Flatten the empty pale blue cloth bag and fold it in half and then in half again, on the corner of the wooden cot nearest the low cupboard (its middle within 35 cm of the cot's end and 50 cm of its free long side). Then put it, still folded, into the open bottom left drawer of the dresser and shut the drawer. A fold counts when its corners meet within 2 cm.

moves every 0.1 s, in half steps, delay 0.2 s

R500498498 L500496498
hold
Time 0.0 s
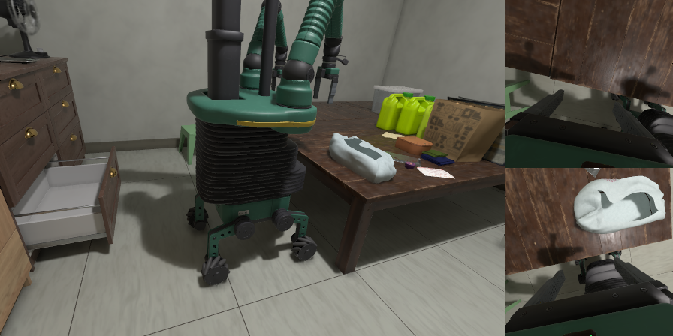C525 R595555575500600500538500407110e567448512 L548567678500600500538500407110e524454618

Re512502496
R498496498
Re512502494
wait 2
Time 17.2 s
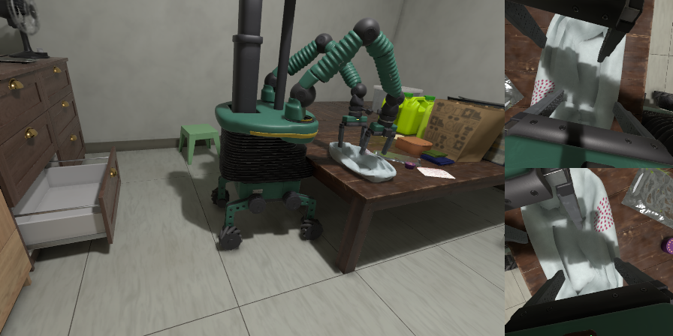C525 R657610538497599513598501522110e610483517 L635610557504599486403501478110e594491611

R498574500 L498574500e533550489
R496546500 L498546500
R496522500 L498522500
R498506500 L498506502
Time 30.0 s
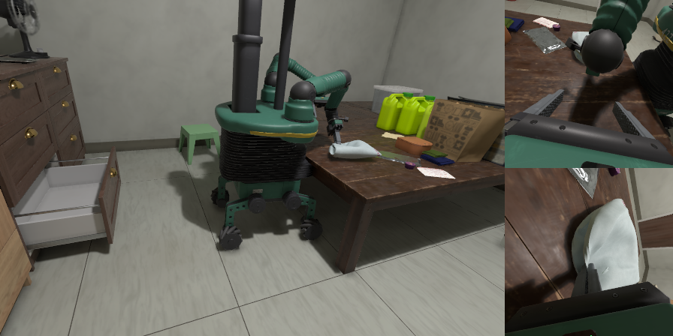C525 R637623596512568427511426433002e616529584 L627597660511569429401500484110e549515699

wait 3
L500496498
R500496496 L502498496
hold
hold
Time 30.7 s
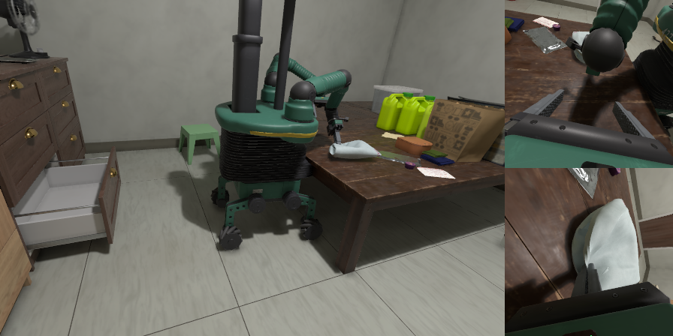C525 R637623596512568428511427433002e616528584 L627597660511570429401500484110e549515699

R500498498 L498496498
hold
R500498498500500500520
R498494500
R498488504502500500500
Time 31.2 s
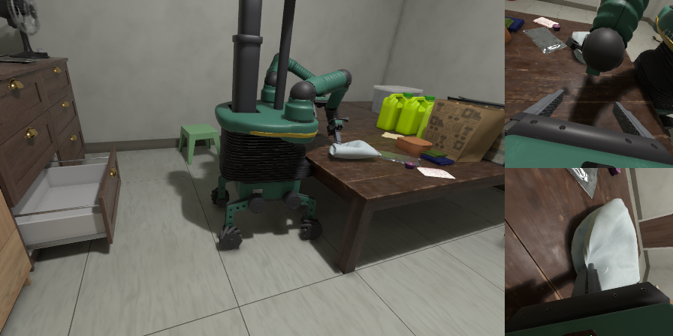C525 R637623595512568428511427433007e617528584 L627597660511570429401500484110e549515699

R495464529e496500504
R491436549504498502500e498500504
R493414535511494507500e510462477
R499402506521488514500
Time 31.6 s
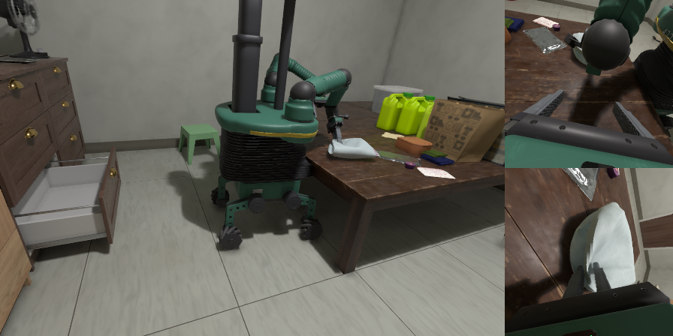C525 R636616601512569429512428432022e616527584 L627597660511569429401500484110e549515699

R501396492528486517500
R501398488528484517500
R502418478524480518500e506422419
R505442465520478518500e508440417
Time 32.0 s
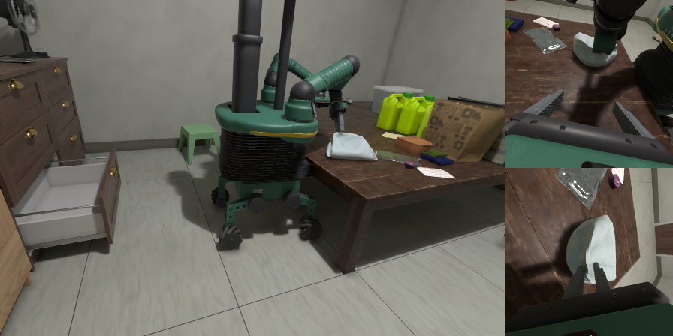C525 R636596602510582444526443422022e619507569 L627597660511569429401500484110e549516699

R508462455516474519500e506452419
R507474451516472517500e502458419
R505480449516470517500
R505480449514470517500
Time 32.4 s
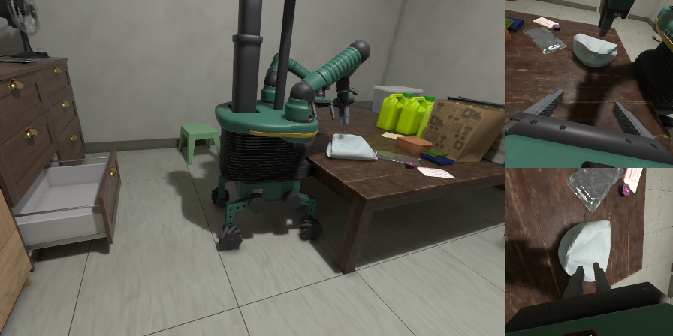C525 R638587593509590457547458422022e619495551 L627597660511569429401500484110e549516699

R507480449514472517500
R507482449516472517540 L500496498500500500470
R507486447515470515540 L501496490502500500500
R507490445515468513540e488488417 L502494478504500500500
